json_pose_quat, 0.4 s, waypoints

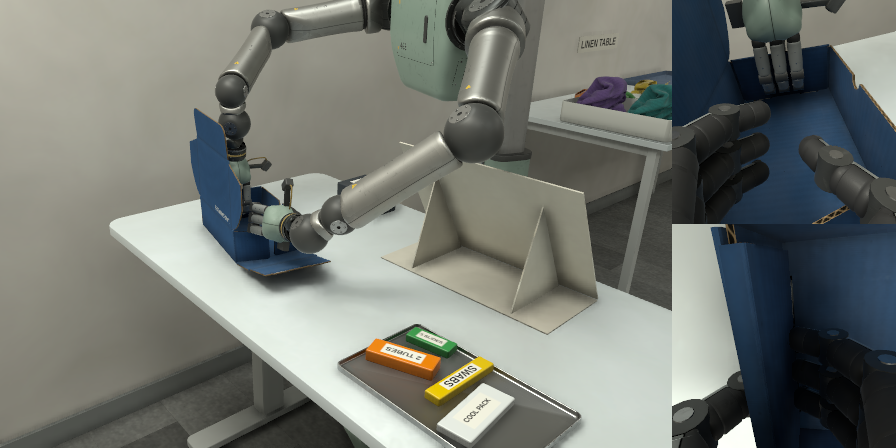R 561 -117 782, 3 -16 -99, -14 98 -16, 4, tips 0 -10 143, 23 11 145, 0 11 145, -23 11 144. L 527 104 840, 14 -97 -21, -97 -9 -23, 19, tips 0 19 145, 23 -18 146, 0 -17 147, -23 -17 146. Base. Camera 822 1364 1361, -32 -87 -38, -94 34 2
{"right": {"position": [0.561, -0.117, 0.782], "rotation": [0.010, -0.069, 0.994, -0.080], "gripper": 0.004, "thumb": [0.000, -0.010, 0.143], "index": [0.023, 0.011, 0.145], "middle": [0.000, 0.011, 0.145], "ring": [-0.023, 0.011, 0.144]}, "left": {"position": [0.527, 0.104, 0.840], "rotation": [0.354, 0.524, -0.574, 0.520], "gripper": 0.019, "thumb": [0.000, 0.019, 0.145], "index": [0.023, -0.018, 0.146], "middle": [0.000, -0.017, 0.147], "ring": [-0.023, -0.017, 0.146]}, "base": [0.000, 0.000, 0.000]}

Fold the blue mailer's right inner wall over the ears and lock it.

{"right": {"position": [0.561, -0.117, 0.768], "rotation": [0.008, -0.069, 0.994, -0.083], "gripper": 0.000, "thumb": [0.000, 0.008, 0.134], "index": [0.023, 0.003, 0.142], "middle": [0.000, 0.003, 0.142], "ring": [-0.023, 0.005, 0.142]}, "left": {"position": [0.529, 0.104, 0.838], "rotation": [0.356, 0.526, -0.572, 0.519], "gripper": 0.020, "thumb": [0.000, 0.019, 0.144], "middle": [0.000, -0.018, 0.147]}}
